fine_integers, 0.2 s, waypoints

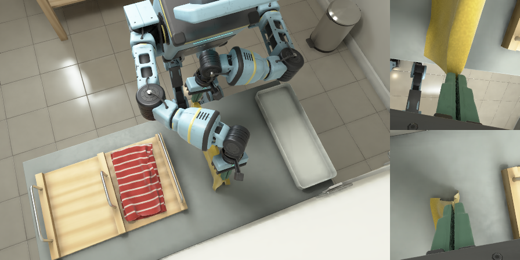R 676 -155 162, 29 -18 -94, 0 -98 18, 2. L 353 -145 163, 5 -24 -97, 0 -97 24, 2. Base. Camera 827 -370 1205, -32 16 -94, 35 93 4
67633,-15460,16224,29262,389,4315,213,35318,-14528,16267,29027,93,697,197,0,0,0

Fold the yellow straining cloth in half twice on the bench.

67606,-16956,17865,28920,425,4513,0,35306,-16025,17770,28597,110,687,295,-1,-15,0
